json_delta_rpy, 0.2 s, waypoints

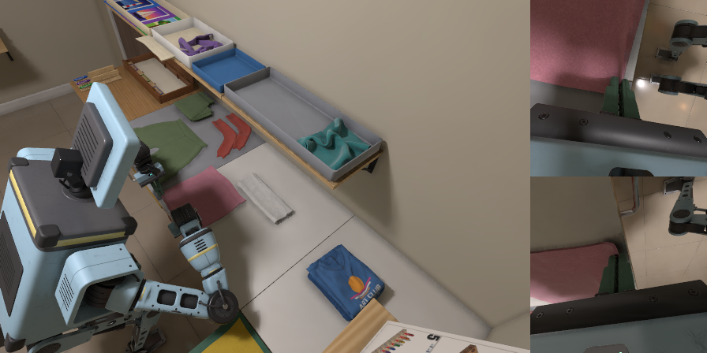R 385 -109 789, 7 36 -93, -100 2 -7, 3. L 393 116 790, 6 -36 -93, -100 3 -7, 4. Base. Camera 194 -767 1831, 44 49 -75, 77 -64 3

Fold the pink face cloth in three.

{"right": {"position": {"x": -5.5, "y": -1.4, "z": 0.6}, "rotation": {"roll": 0.0, "pitch": 0.0, "yaw": 0.5}, "grip": 0.00}, "left": {"position": {"x": -12.0, "y": -0.8, "z": 1.0}, "rotation": {"roll": -0.5, "pitch": 0.1, "yaw": 1.0}, "grip": 0.01}, "base": {"forward": 0.1, "left": 0.0, "turn_left": 0.0}}
